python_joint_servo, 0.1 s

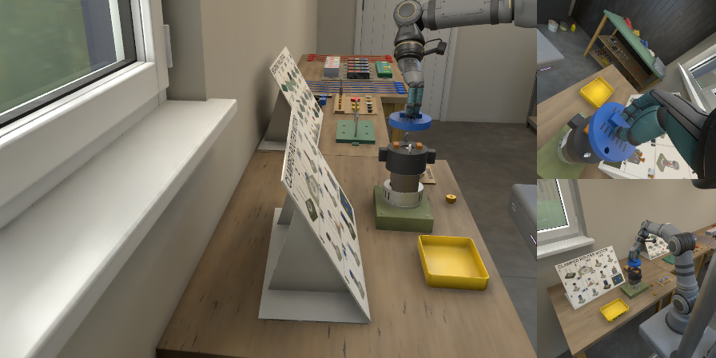R joints 6 15 -10 84 38 93 -109, 443 3 257, 0 0 -100, -2 100 0, 13, tips 13 28 104, 17 53 105, 3 53 105. Torso joints 574. Base. Camera 572 1120 575, 16 -90 -40, -99 -17 -1
arm.servo_j([0.104, 0.257, -0.181, 1.473, 0.660, 1.623, -1.909])
arm.gripper.move(0.013)
arm.move_thumb(0.013, 0.028, 0.104)
arm.move_index(0.017, 0.053, 0.105)
arm.move_middle(0.003, 0.053, 0.105)
torso.move(0.574)
base.move(0.000, 0.000, 0.000)

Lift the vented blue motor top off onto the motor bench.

arm.servo_j([0.053, 0.229, -0.149, 1.478, 0.664, 1.594, -1.829])
arm.gripper.move(0.000)
arm.move_thumb(0.015, 0.046, 0.096)
arm.move_index(0.017, 0.042, 0.101)
arm.move_middle(0.003, 0.047, 0.102)
base.move(0.000, 0.000, -0.001)
